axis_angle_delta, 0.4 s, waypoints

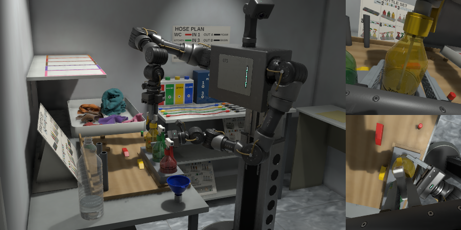R 462 -186 228, 1 0 -100, -98 -20 -1, 14. L 461 -185 104, 84 -52 -14, -53 -85 0, 71. Base. Camera 1287 1106 695, -56 -77 -29, -81 58 2

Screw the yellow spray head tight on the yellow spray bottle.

right position: -0.1 0.0 -0.3; rotation: 0.01 0.01 -1.00 35.4; gripper: 0.0
left position: 0.1 0.0 0.0; rotation: 0.52 -0.49 0.71 0.2; gripper: 6.7
base: 0.0 0.0 0.0
